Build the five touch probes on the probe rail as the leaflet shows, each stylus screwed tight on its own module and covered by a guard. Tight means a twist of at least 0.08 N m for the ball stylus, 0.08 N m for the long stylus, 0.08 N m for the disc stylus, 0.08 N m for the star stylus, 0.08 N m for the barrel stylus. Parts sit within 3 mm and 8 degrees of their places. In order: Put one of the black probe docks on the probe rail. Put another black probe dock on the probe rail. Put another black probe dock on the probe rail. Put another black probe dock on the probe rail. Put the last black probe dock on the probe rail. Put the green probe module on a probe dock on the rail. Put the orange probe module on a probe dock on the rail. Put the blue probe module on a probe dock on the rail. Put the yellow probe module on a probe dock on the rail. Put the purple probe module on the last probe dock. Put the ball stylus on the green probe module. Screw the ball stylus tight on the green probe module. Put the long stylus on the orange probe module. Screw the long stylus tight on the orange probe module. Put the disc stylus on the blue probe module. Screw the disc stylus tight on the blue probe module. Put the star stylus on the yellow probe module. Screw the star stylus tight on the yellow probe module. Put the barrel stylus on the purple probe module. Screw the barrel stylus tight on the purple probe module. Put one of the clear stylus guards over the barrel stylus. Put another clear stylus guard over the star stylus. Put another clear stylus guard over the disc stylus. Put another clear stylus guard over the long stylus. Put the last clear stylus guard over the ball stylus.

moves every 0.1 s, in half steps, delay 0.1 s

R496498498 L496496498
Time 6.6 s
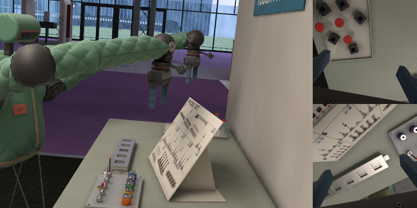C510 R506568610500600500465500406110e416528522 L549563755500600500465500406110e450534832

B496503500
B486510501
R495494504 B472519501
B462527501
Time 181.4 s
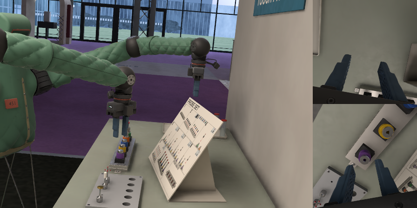C510 R473600615500600500561500580034e377519536 L550571706500600500496500400046e470524805

R492500387498428501500
R492502387500428500500e454546458
R490504385500426500500e454542462
R491502389499428498500e459540468
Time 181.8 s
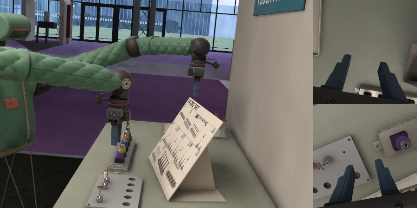C510 R471601591500600500513500599034e364528524 L550571706500600500496500400046e470525805

R491506389499426498500e461540470
R491508389499428498500
R491510389498430501500
R491514389498434501500
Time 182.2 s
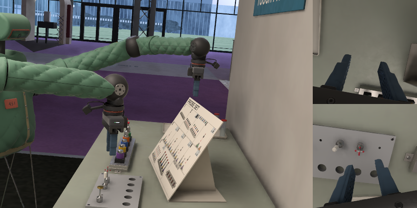C510 R470603568501600500461500592034e353536517 L550570706500600500496500400046e470524805

R492516391500440500500e476534483
R491522392499448498500e479530486
R492526399499454498500e487528490
R491532415497464500500
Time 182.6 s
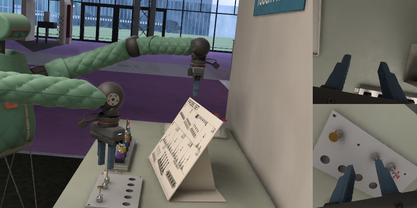C510 R468607545501600500426500568034e345543513 L550570706500600500496500400046e470524805

R496534437498472501500
R497530464500482500500
R499520486499490498500
R499508498
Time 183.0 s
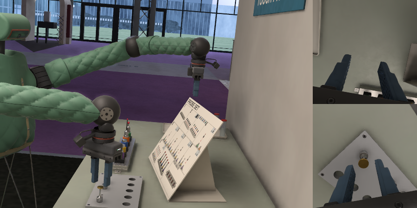C510 R467614531500600501414500550034e341548511 L550570706500600500496500400046e470525805

hold
R498496504500500500500
hold
R498500501
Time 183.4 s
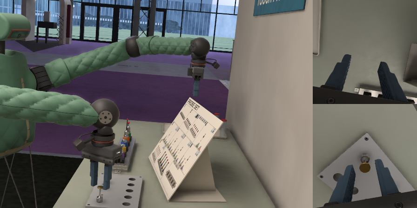C510 R467616530501600500413501549034e341549511 L550570706500600500496500400046e470525805

R498514501
R498528504
R498540504
R500542503e527510504
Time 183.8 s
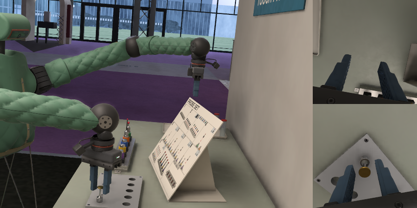C510 R467620530501600500413500549034e341550511 L550570706500600500496500400046e470525805

R498532501500500503500e524508504
R500514503500500500466e521506504
R498504504500500500500
hold
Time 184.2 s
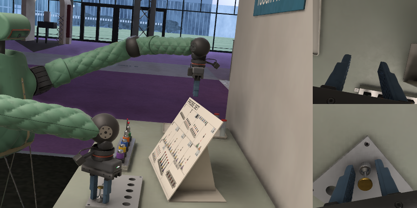C510 R467627530500600500413500549034e343552510 L550570706500600500496500400046e470524805

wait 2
R498496501
R498494501
R498480501
R498464507500498500500
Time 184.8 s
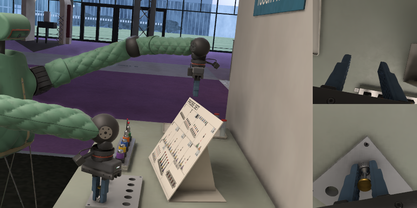C510 R467626530500600500413500549017e343552510 L550570706500600500496500400046e470525805

R500442526500490500500
R501426550500480500500
R505426577500466500500e535470515
R506438597500452500500e542470518
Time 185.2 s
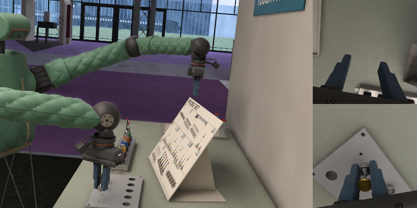C510 R467616535500600500410500543017e343549511 L550570706500600500496500400046e470525805

R505450609500440500500e548478518
R506458613500432500500e555482520
R507464617500428500500e563482524
R505472616501428502500e564484526
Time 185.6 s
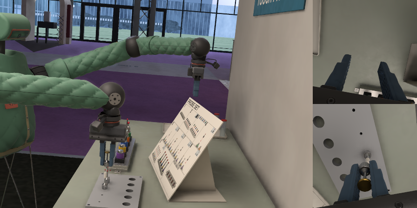C510 R469606556500600500400500503017e349543514 L550571706500600500496500400046e470525805

R505476619501428502500e567490526
R505480619500428500500e569490529
R506482620500428500500e575492533
R506486620500426500500e574490535
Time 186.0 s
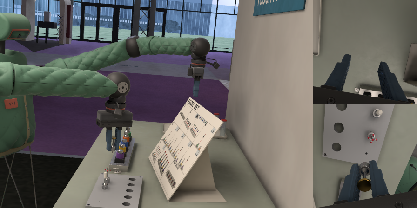C510 R471601580500600500412500453017e360539519 L550570706500600500496500400046e470524805

R507488617503428500500e577494539
R506492620503426500500e580496543
R505494619500428500500e583500546
R504496617500428500500e583502549
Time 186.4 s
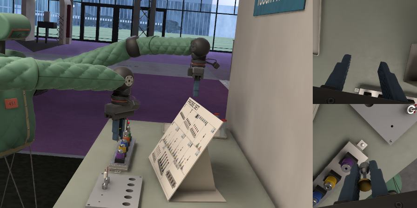C510 R473599605500600500448500415017e374536526 L550571706500600500496500400046e470525805

R505498619502428499500e584504554
R505504616502428499500
R504510614500430500500
R504514612500432500500e583516562
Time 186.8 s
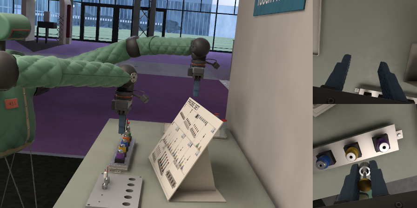C510 R474600630500600500497500400017e390535536 L550571706500600500496500400046e470525805

R506520597502440499500e573520557
R503524577502450499500e559526545
R499524547502466499500e539524530
R497520522500478500500e527524517
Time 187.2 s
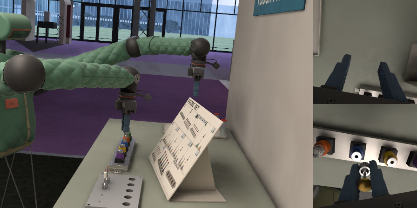C510 R476604650500600500540500408017e403538547 L550571707500600500496500400046e470524805

R498508504e513516507
hold
hold
hold
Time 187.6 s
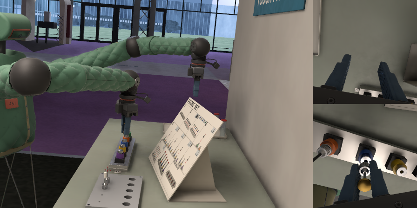C510 R476607653500600500548500412017e406539549 L550571706500600500496500400046e470524805

R497496500500490500500
R498498497502480499500
R496498495502474499500
R496498495500476500500
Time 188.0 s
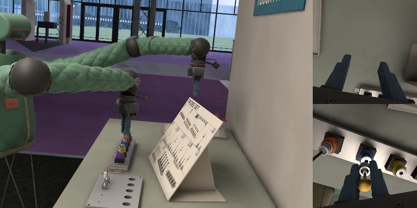C510 R476607653500600500554500416017e406540549 L550571707500600500496500400046e469524805

R496508498500484500500
R497518500
R497520500
R499514498
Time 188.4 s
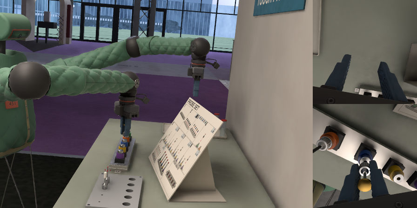C510 R476609653500600500564500423017e406543548 L550571706500600500496500400046e469524805

R499508498
R497506500500508500500
R497502500500544500500e506496508
R497500500500584500500
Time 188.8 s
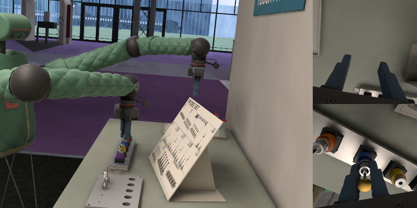C510 R476612653500600500562500422017e407544548 L550571706500600500496500400046e469524805

R497500500500606500500e503486508
R496500498500610500500
R496500498500610500500e502484509
R497500500502610499500
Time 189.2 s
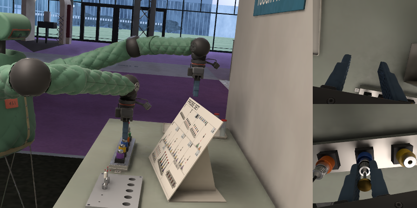C510 R476612653500600500500500400017e406540549 L550571707500600500496500400046e470524805

R497500500500610500500e503482510
R497500500500608500500
R497500500500610500500e504482512
R497500500500610500500e503478513
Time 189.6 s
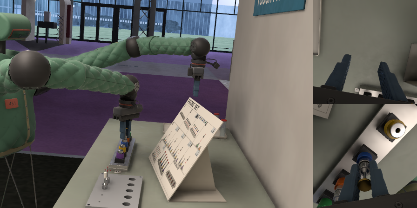C510 R476612653500600500429500430017e405534550 L550570706500600500496500400046e470524805

R497500500500610500500
R496500498500610500500e504478515
R496500498500612500500
R496500498500612500500e504476518
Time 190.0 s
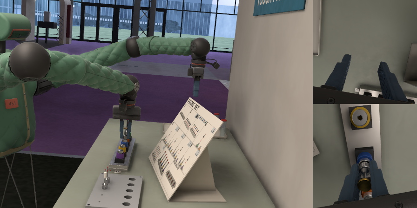C510 R476612653500600500400500500017e404528552 L550571706500600500496500400046e470524805

R497500500500610500500e503474520
R497500500500610500500
R497500500500610500500e505474522
R497500500500608500500e503470523
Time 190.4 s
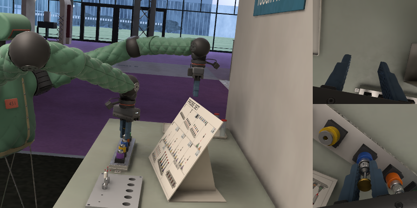C510 R476612653500600500431500572017e403520556 L550571706500600500496500400046e470525805

R497500500500612500500
R497500500500610500500e504468527
R497500500500610500500
R497500500500608500500e503466533
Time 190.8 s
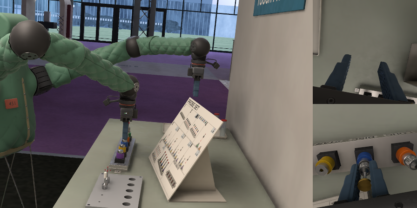C510 R476612653500600500503500600017e402512560 L550571706500600500496500400046e470524805

R496500498500610500500
R497500500500610500500e501462537
R497500500500612500500
R497500500500610500500e503460546
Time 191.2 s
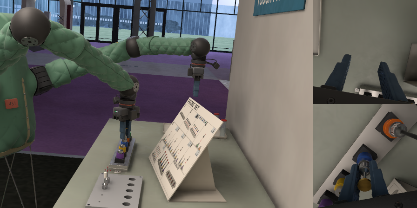C510 R476612653500600500572500569017e400502567 L550571707500600500496500400046e470525805

R497500500500610500500
R497500500500602500500
R497500500500568500500
hold
